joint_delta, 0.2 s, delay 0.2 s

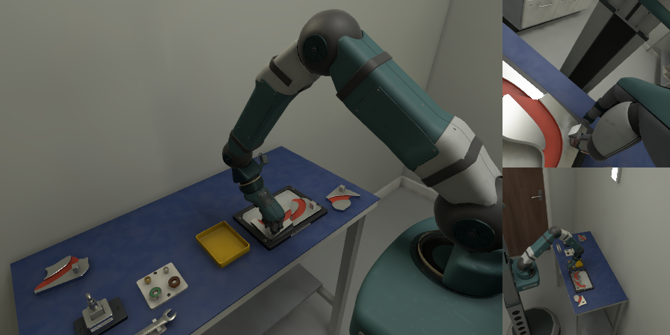R joints -7 46 102 62 -169, 462 27 45, 14 -10 -98, -99 4 -14, 3, tips 16 34 124, 16 59 125, 7 45 62. Torso joints 710. Camera 34 472 643, 63 -56 -54, -68 -73 -4

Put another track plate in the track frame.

R490497507497512497t504529487i506471485m500499500
